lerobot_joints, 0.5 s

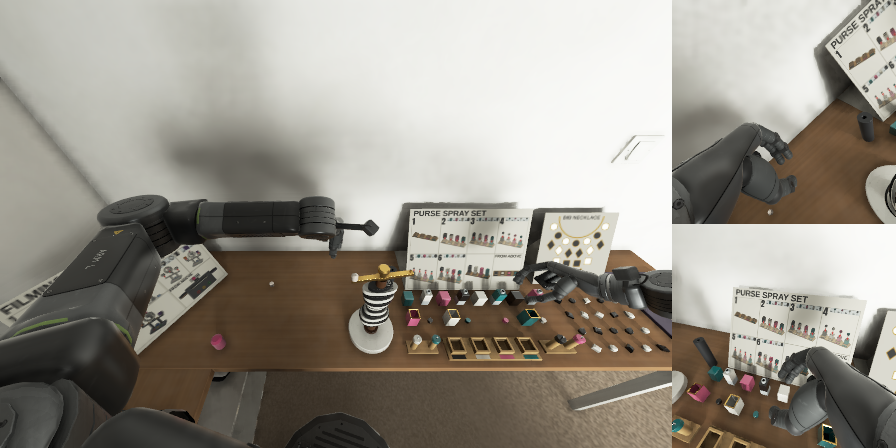R joints 69 62 -88 60 141 -50 -31, 530 -386 963, -14 56 -82, 97 24 0, 41, tips 14 19 124, 24 75 125, 6 74 125, -10 41 66, -22 40 59. L joints 79 41 -86 115 45 -84 82, 476 133 1031, 0 0 -100, -99 -11 0, 23, tips 15 -28 124, 24 -66 126, 7 -66 126, -10 -41 65, -22 -40 59. Torso joints 395. Base. Head 15 42. Camera 74 20 1494, 72 20 -66, 26 -97 0
{"right_j1.pos": 69.0, "right_j2.pos": 61.8, "right_j3.pos": -87.7, "right_j4.pos": 60.4, "right_j5.pos": 141.4, "right_j6.pos": -49.5, "right_j7.pos": -30.8, "right_grip.pos": 42, "right_thumb_x.pos": 14.2, "right_thumb_y.pos": 19.1, "right_thumb_z.pos": 123.9, "right_index_x.pos": 23.5, "right_index_y.pos": 74.8, "right_index_z.pos": 124.9, "right_middle_x.pos": 6.4, "right_middle_y.pos": 74.5, "right_middle_z.pos": 125.1, "right_ring_x.pos": -9.7, "right_ring_y.pos": 40.5, "right_ring_z.pos": 65.8, "right_little_x.pos": -21.7, "right_little_y.pos": 39.5, "right_little_z.pos": 59.2, "left_j1.pos": 79.1, "left_j2.pos": 41.2, "left_j3.pos": -86.3, "left_j4.pos": 115.3, "left_j5.pos": 44.5, "left_j6.pos": -84.0, "left_j7.pos": 81.8, "left_grip.pos": 24, "left_thumb_x.pos": 14.7, "left_thumb_y.pos": -28.2, "left_thumb_z.pos": 124.5, "left_index_x.pos": 23.8, "left_index_y.pos": -65.8, "left_index_z.pos": 125.8, "left_middle_x.pos": 6.5, "left_middle_y.pos": -65.7, "left_middle_z.pos": 125.7, "left_ring_x.pos": -10.2, "left_ring_y.pos": -41.4, "left_ring_z.pos": 64.7, "left_little_x.pos": -21.9, "left_little_y.pos": -39.8, "left_little_z.pos": 58.8, "t1.pos": 394.8, "forward.pos": 0.0, "left.pos": 0.0, "turn_left.pos": 0.0, "pan.pos": 15.1, "tilt.pos": 41.5}

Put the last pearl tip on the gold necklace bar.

{"right_j1.pos": 68.9, "right_j2.pos": 61.7, "right_j3.pos": -87.7, "right_j4.pos": 60.1, "right_j5.pos": 141.4, "right_j6.pos": -49.6, "right_j7.pos": -30.9, "right_grip.pos": 43, "right_thumb_x.pos": 13.7, "right_thumb_y.pos": 19.2, "right_thumb_z.pos": 123.8, "right_index_x.pos": 23.5, "right_index_y.pos": 74.7, "right_index_z.pos": 124.9, "right_middle_x.pos": 6.4, "right_middle_y.pos": 75.1, "right_middle_z.pos": 125.0, "right_ring_x.pos": -9.7, "right_ring_y.pos": 40.6, "right_ring_z.pos": 65.4, "right_little_x.pos": -21.3, "right_little_y.pos": 39.5, "right_little_z.pos": 58.6, "left_j1.pos": 70.2, "left_j2.pos": 55.1, "left_j3.pos": -90.2, "left_j4.pos": 115.4, "left_j5.pos": 35.4, "left_j6.pos": -72.4, "left_j7.pos": 83.2, "left_grip.pos": 23, "left_thumb_x.pos": 14.6, "left_thumb_y.pos": -28.1, "left_thumb_z.pos": 124.5, "left_index_x.pos": 23.8, "left_index_y.pos": -65.8, "left_index_z.pos": 125.8, "left_middle_x.pos": 6.6, "left_middle_y.pos": -65.2, "left_middle_z.pos": 125.7, "left_ring_x.pos": -10.2, "left_ring_y.pos": -40.7, "left_ring_z.pos": 65.1, "left_little_x.pos": -20.9, "left_little_y.pos": -38.8, "left_little_z.pos": 59.6, "t1.pos": 395.3, "forward.pos": 0.1, "left.pos": -0.1, "turn_left.pos": 0.0, "pan.pos": 15.2, "tilt.pos": 41.5}
